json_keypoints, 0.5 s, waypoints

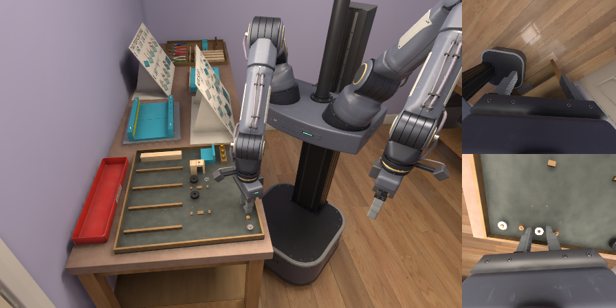R 526 56 27, 0 0 -100, -47 -89 0, 28. L 377 372 140, 0 -1 -100, 100 7 0, 90. Base. Camera 1025 420 713, -60 -51 -62, -65 76 0
{"right": {"points": [525.9, 56.8, 146.7, 537.5, 77.8, 26.6, 515.0, 34.9, 26.7]}, "left": {"points": [377.4, 372.9, 260.1, 431.9, 375.4, 140.0, 322.3, 367.8, 140.3]}, "base": [0.0, 0.0, 0.000]}

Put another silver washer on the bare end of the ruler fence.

{"right": {"points": [526.3, 56.1, 144.0, 533.7, 70.9, 24.1, 518.6, 42.1, 24.0]}, "left": {"points": [377.4, 373.0, 260.1, 432.0, 375.5, 139.9, 322.4, 367.9, 140.2]}, "base": [0.0, 0.1, 0.001]}
